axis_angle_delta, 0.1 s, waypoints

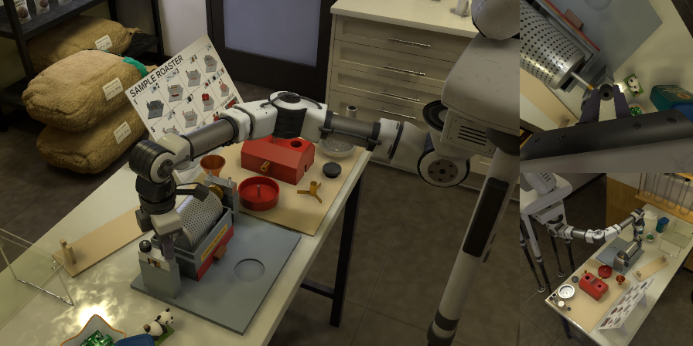R 648 470 157, 0 1 -100, -89 46 0, 23. Base. Camera 73 991 947, 43 -66 -62, -84 -55 0

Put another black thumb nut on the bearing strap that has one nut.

position: 0.0 0.0 0.1; rotation: -0.02 -0.04 1.00 0.8; gripper: 0.0
base: 0.0 0.0 0.0
